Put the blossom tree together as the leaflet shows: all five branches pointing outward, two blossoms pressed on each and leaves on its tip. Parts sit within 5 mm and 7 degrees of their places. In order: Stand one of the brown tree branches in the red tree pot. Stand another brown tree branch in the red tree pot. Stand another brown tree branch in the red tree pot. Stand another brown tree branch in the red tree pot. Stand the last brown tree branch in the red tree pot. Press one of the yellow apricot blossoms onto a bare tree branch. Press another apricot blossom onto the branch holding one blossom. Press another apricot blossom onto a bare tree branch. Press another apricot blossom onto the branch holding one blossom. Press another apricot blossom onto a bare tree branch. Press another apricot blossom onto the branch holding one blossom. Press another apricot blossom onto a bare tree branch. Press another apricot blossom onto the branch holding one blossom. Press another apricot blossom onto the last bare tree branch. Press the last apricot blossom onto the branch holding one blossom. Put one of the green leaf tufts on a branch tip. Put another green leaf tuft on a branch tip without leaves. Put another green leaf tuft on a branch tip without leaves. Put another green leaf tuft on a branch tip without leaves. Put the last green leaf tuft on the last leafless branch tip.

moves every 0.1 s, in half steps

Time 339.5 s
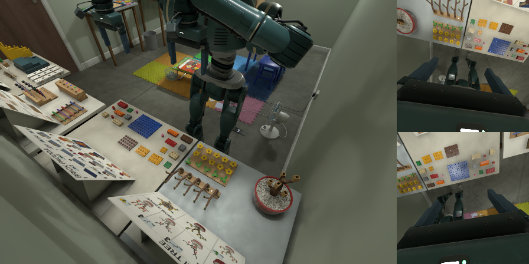C549 R416584436500600500417500556110e417515510 L491577386500600500417500556110e557550366

L493504517510494503500e506498500
L492506523514490505500e510496499
L490504531521488506500e512498499
L485504539527484508500e512498499
L482500546533478507500e516498499
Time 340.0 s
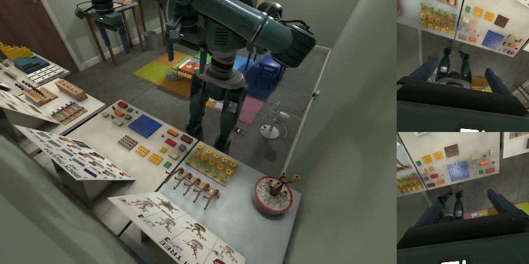C549 R416584436500600500417500556110e417515510 L489578393495599516412488547110e559550365

L480494552539474507500e516498499
L478488556545470506500e518500499
L473480560551464506500e520496500
L469470559556458503500e522496500
L464458555564454499500e524496500
